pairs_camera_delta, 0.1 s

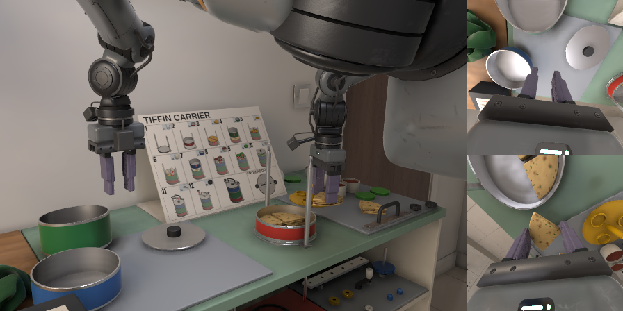R 229 98 1044, -1 97 23, -28 -22 93, 60. L -223 59 806, -1 97 23, 80 -13 59, 30. Base. Camera 414, 1 -97 -23

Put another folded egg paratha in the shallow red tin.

R: position x=-35 y=+5 z=-19 rotation rx=+0.0 ry=+1.9 rz=+0.5 grip=-4 | L: position x=-1 y=+0 z=+0
